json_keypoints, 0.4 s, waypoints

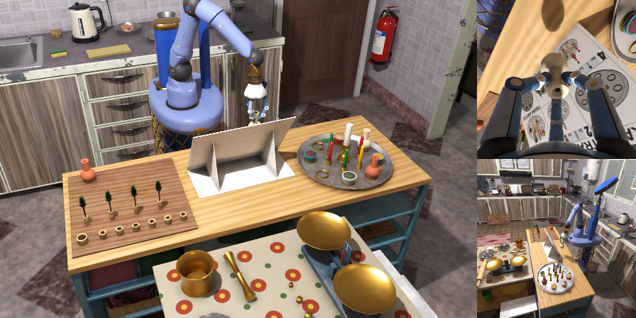R 409 239 192, 16 -3 -99, 96 23 15, 18, tips 0 -18 146, 15 8 147, -14 8 146. Base. Camera 1942 -368 1176, -76 26 -59, 33 95 0
{"arm": {"points": [390.0, 242.2, 310.7, 390.4, 234.4, 189.4, 427.2, 243.4, 195.0], "thumb": [0.0, -18.0, 146.4], "index": [15.1, 8.4, 147.0], "middle": [-14.0, 7.9, 146.3]}, "base": [0.0, 0.0, 0.000]}

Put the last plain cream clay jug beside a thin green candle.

{"arm": {"points": [415.5, 386.9, 310.1, 423.4, 382.7, 189.8, 445.4, 390.5, 193.3], "thumb": [0.0, -5.7, 140.8], "index": [-3.1, -1.6, 136.9], "middle": [2.7, 0.0, 137.4]}, "base": [0.0, -0.1, 0.000]}
